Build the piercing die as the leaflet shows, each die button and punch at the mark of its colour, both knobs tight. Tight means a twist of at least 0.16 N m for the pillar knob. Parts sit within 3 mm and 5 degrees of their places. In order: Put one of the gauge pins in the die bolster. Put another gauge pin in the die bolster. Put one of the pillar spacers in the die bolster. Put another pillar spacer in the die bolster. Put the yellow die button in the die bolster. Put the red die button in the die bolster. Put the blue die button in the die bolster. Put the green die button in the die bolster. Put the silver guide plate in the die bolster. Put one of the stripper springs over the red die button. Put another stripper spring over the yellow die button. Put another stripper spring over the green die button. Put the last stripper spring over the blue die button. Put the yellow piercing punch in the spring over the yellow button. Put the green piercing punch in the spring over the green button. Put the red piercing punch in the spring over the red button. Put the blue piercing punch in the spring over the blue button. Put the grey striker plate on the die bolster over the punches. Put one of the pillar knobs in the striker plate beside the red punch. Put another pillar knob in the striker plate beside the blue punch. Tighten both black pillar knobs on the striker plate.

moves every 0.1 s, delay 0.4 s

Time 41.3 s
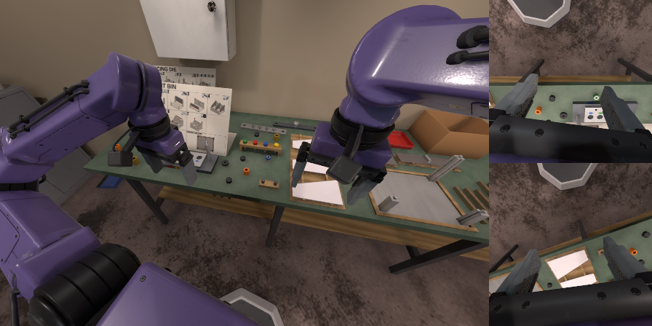C546 R539569297500600500408500539094e577507223 L457582316500600500408500539094e384563294 E523546

hold
R500498500 L500498500
R500493500e500493500 L500493500e500493500
R500485500e500485500 L500485500e500485500
R500476500e500477500 L500476500e500477500
R500470499e499474499 L500470499e501472500
R500469499e499473499 L500468499e501471500
R500471500e500473499 L500471500e500472500
R500472500e500473500 L500472500e500472500
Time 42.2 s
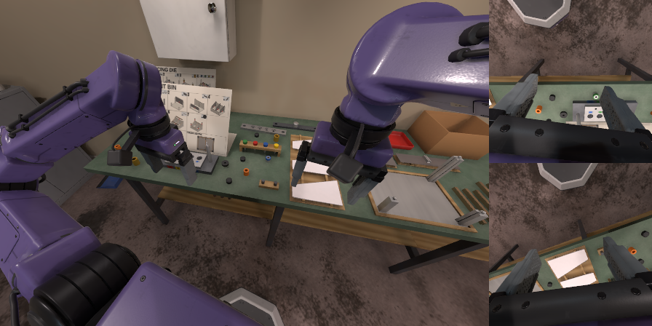C546 R539569297500600500408500539094e576507222 L457582316500600500408500539094e384563294 E523546

R500473500e500473500 L500473500e500473500
R500474500e500473500 L500473500e500473500
R500474500e500473500 L500474500e500473500
R500474500e500473500 L500474500e500474500
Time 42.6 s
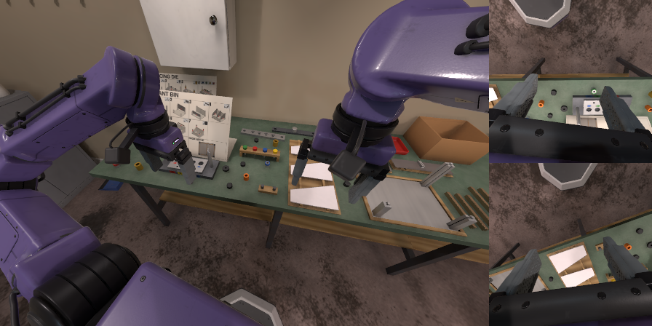C546 R538568297500600500408500539094e576507222 L457580316500600500408500539094e384562295 E523546

R500474500e500473500 L500474500e500474500
R500474500e500473500 L500474500e500474500
R500477500e501474500 L500477500e499475500
R501483500e501477501 L500483499e499480500
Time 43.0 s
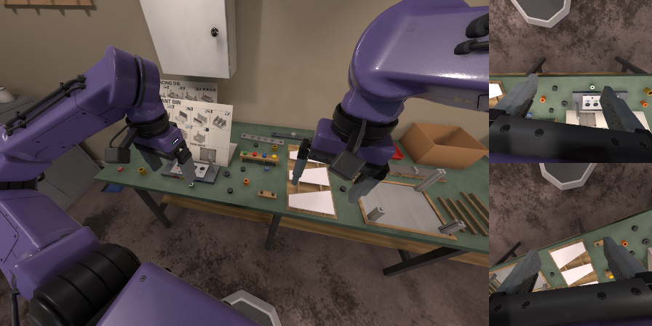C546 R538568297500600500408500539094e576507222 L457580316500600500408500539094e384562295 E523546

Re501486501
R500496500 L500497500
hold
hold
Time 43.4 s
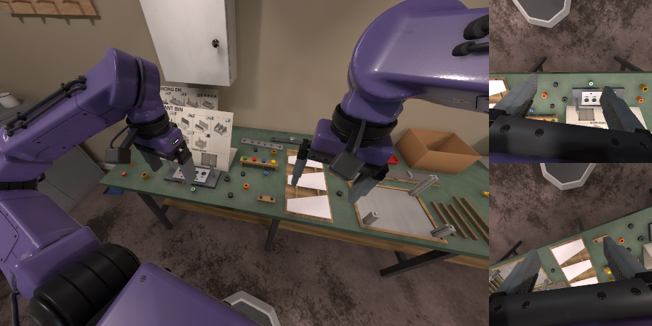C546 R538568297500600500408500539094e576507222 L457581316500600500408500539094e384562295 E523546

hold
hold
L505504502
L511511505500500500490
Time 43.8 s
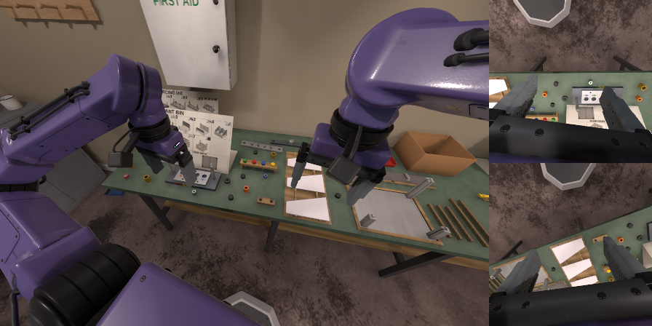C546 R538570297500600500408500539094e576507223 L457582316500600500408500539094e384564294 E523546

L520523511
R501500500 L528533516500500500480
L534541520
L537545522501499499482
L539546522
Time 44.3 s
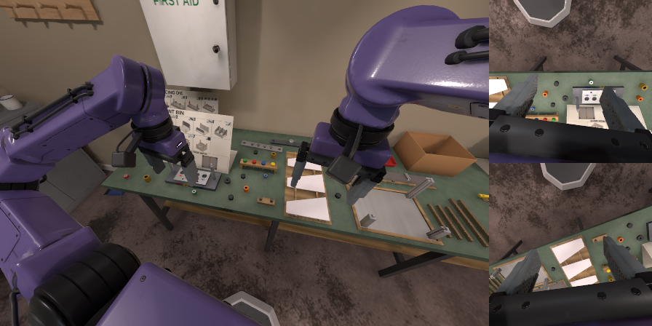C546 R538569297500600500408500539094e576507223 L458584317500600500408500539085e385563295 E523546

L539547522501500499488
L539546522e531496530
L539546523501500499500e535500531
L540546523e535504530
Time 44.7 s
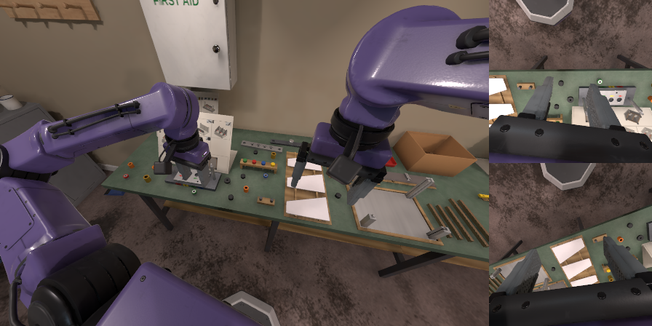C546 R539569297500600500408500539094e576507223 L468596323499600500408499539047e390559301 E523546

L540547523
L539547522
L539547522501499499503
L539547522e542515524
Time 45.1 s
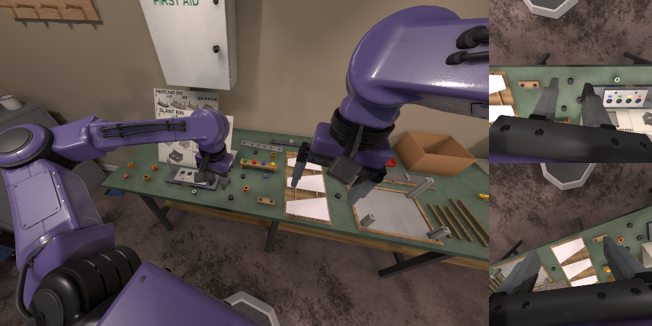C546 R539569297500600500408500539094e576507223 L481612330499600500408499539035e400557311 E523546

L539547522501499499496e544519522
L539547522e543522519
L538547522e545524516
L537545521e542524512
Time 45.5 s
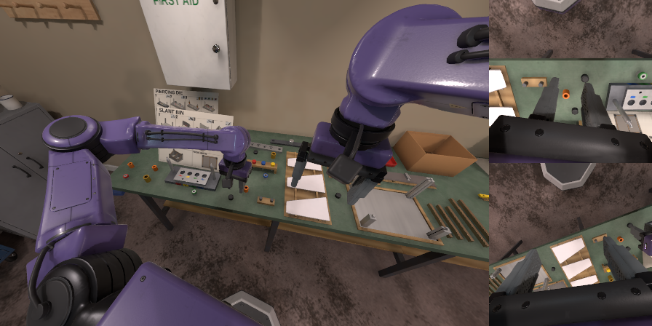C546 R539569297500600500408500539094e576507222 L495628338499600500408499538038e414558321 E523546

L535542520e541525509
L529533516
L521523512
L512513507
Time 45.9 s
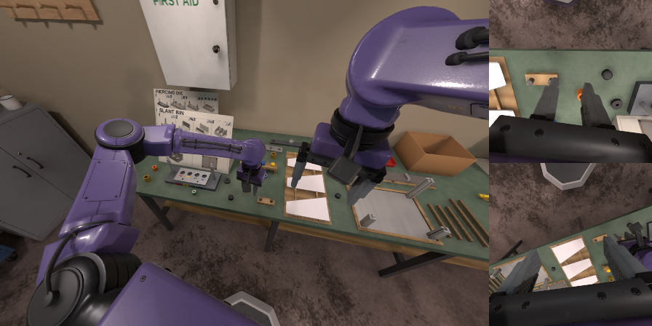C546 R539570297500600500408500539094e576507222 L508644346499600500407499537034e430565328 E523546

hold
hold
hold
hold
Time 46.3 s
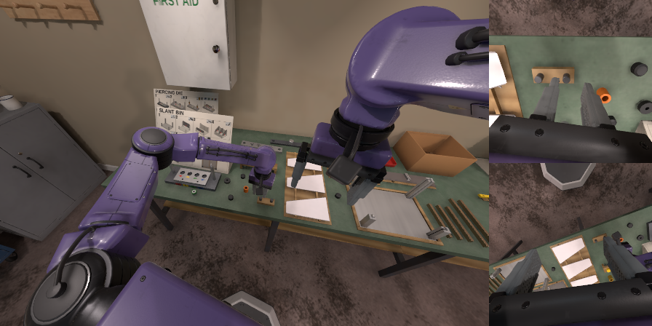C546 R538570297500600500408500539094e576507222 L518657351499600500407499537034e442572331 E523546

L500505499
L500511499
L500519498
L500523498
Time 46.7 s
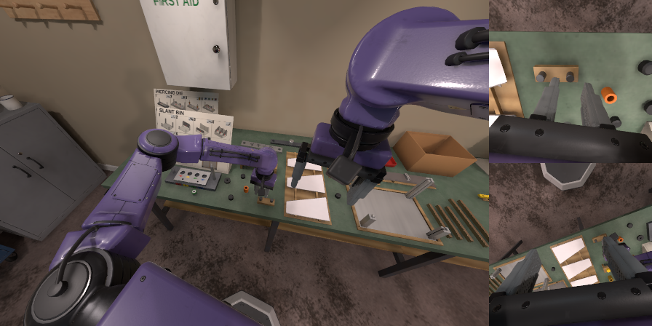C546 R539570297500600500408500539094e576507223 L520658352500600501407499537034e444573331 E523546

L500521498e504513500
L500516499
L500508500
L500504500
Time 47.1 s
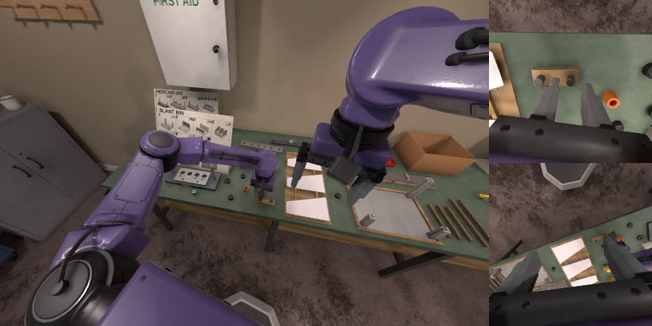C546 R539570297500600500408500539094e576507223 L520662352500600501407499537034e445575331 E523546

hold
hold
hold
L500500500500500500466
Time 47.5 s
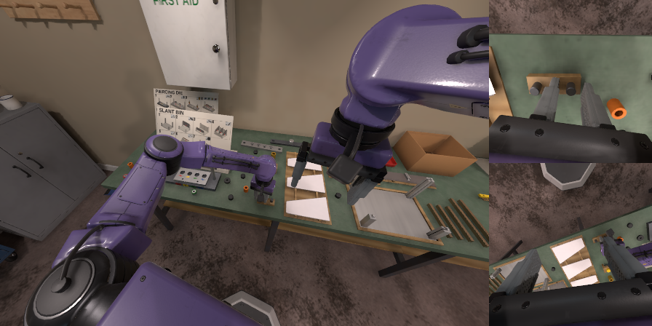C546 R539569297500600500408500539094e576507222 L520667352500600501407499537034e446578331 E523546

hold
hold
hold
L500497500
L500493500
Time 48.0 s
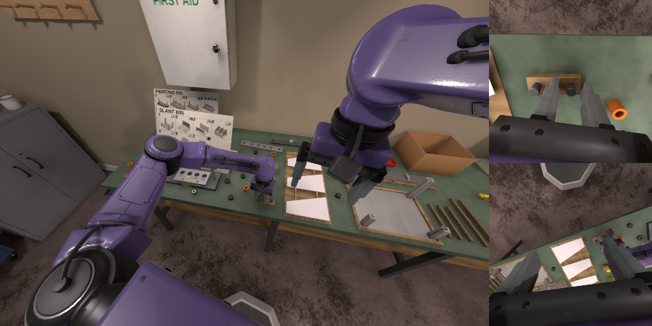C546 R539569297500600500408500539094e576507222 L520667352500600501407499537020e446578331 E523546

L500487500
L500481500
L500479499
L500481500
L500487499
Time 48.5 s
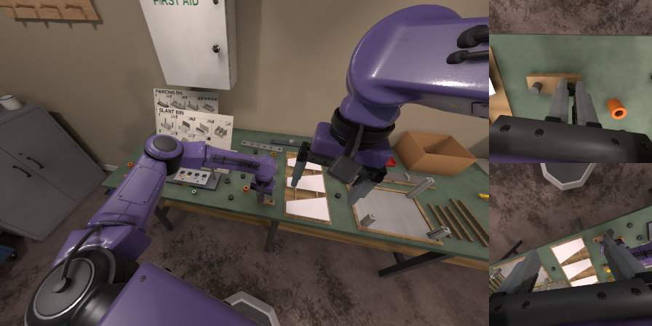C546 R539569297500600500408500539094e576507222 L520666352500600501407499537012e446577331 E523546

hold
hold
L500499500
hold
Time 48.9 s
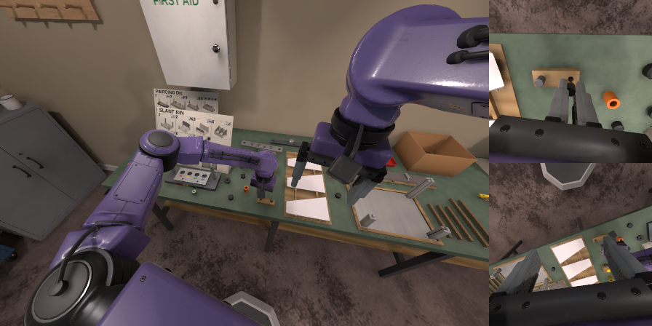C546 R539569297500600500408500539094e576507223 L520660352500600501407499537012e444574331 E523546

hold
L493500502e493502500
L483499505e482502499
L466499509e470501498
L452499513e458500495
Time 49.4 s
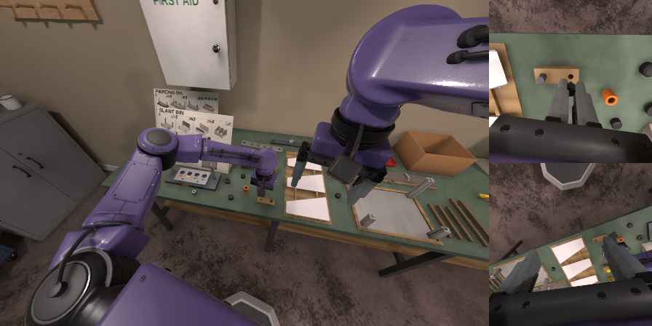C546 R539569297500600500408500539094e576507223 L520658352500600501407499537012e444572331 E523546

L441499516e452500492
L436499517e448501488
L434499518
L434499519
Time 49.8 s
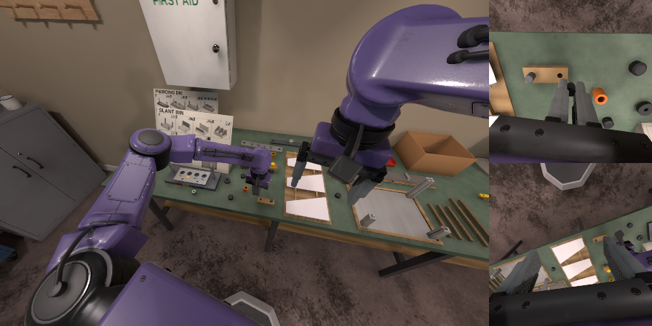C546 R538569297500600500408500539094e576507222 L512658354500600501407499537012e439573330 E523546

L434499519
L434498519e457503478
L433499519e460506477
L432499519e463507476
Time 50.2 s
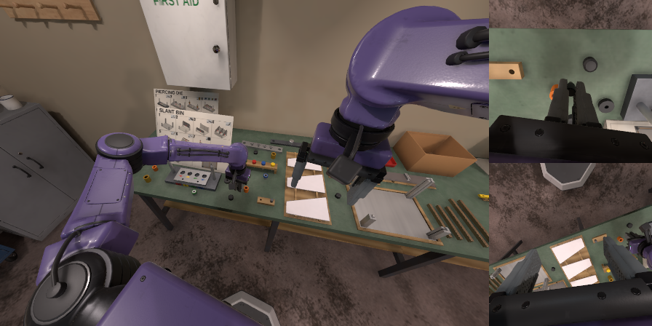C546 R539570297500600500408500539094e577507222 L491658360500600501407500537012e422573327 E523546

L432500519
L433500519
L434500518
L435501518
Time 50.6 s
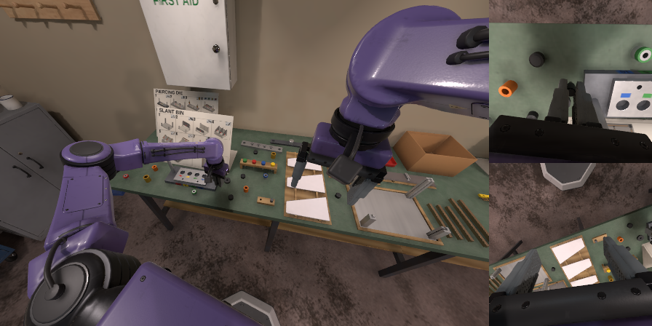C546 R539569297500600500408500539094e576507223 L468657366500600501407500537012e407574319 E523546

L436501517
L440500516
L451499513
L465499509
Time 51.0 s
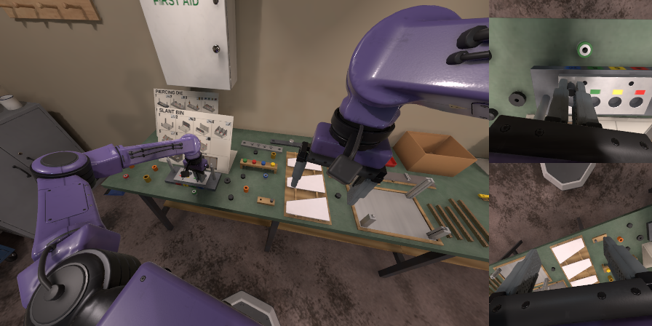C546 R539569297500600500408500539094e576507223 L445657373500600501407500537012e396575312 E523546

L481499505
hold
hold
hold
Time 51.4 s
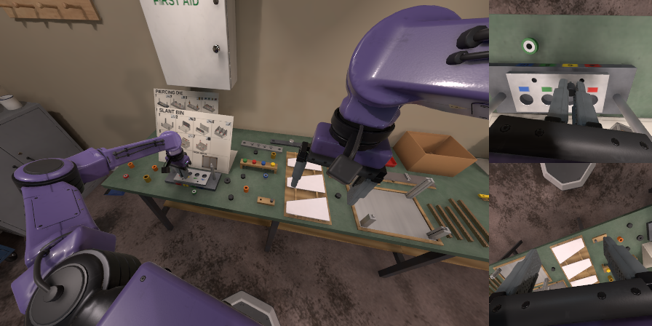C546 R539569297500600500408500539094e577507222 L426658378500600500407500537012e392576307 E523546

hold
L501502500
L502504500499500500500
L502508500
L501509500
L501509500
